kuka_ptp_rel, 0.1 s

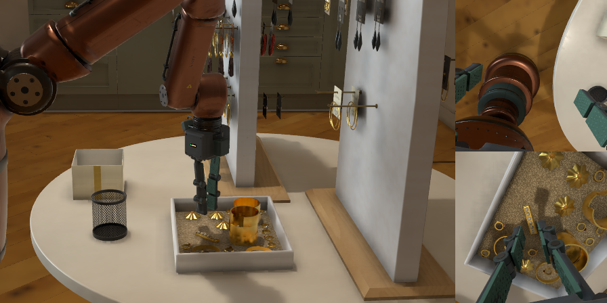R joints 9 129 -54 131 97 -31 -26, 279 -595 97, 0 -1 -100, 71 -71 1, 24. L joints 81 22 -50 119 90 -115 110, 427 -70 270, 0 0 -100, 0 -100 0, 138. Torso joints 358. Camera -1222 -460 749, 94 -11 -33, -11 -99 3

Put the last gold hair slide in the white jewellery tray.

R: PTP_REL {A1 0.21, A2 -1.38, A3 3.72, A4 -0.05, A5 -0.43, A6 -3.18, A7 2.97}
